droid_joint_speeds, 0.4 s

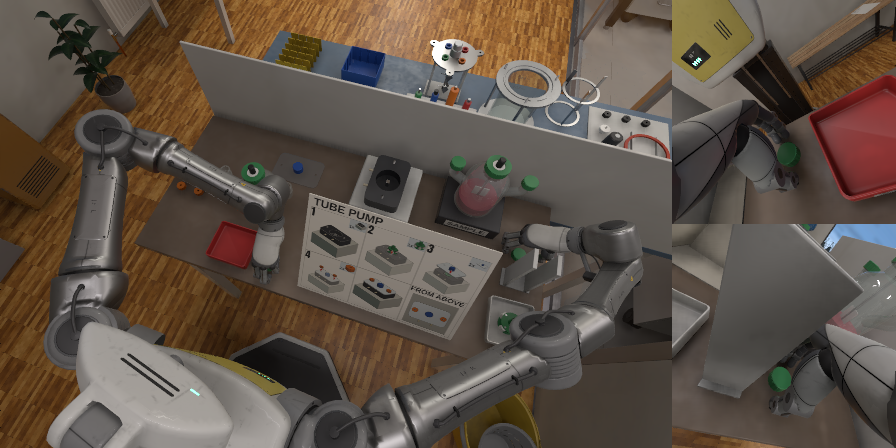R joints 73 66 -118 29 -6 86 60, 652 -560 18, 0 0 -100, 17 99 0, 56, tips 13 15 134, 25 86 135, 6 87 135, -11 43 71. L joints 90 49 -89 126 128 -69 -88, 389 84 17, 0 1 -100, 98 17 0, 55, tips 13 -15 134, 26 -86 135, 7 -87 135, -11 -43 72. Torso joints 656. Base. Camera 185 -205 931, 38 16 -91, 35 -94 -2

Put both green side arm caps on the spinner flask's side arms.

[0.01, 0.02, 0.01, 0.05, -0.01, -0.03, 0.02, 0.50, 0.002, 0.008, 0.000, 0.000, -0.009, 0.000, 0.000, -0.008, 0.000, 0.000, 0.000, 0.000, 0.01, -0.01, 0.00, 0.00, 0.00, -0.01, 0.01, 0.50, 0.001, -0.009, 0.000, -0.001, 0.009, 0.000, 0.001, 0.008, 0.001, 0.000, 0.000, 0.000, 0.000, 0.000, 0.000, 0.000]
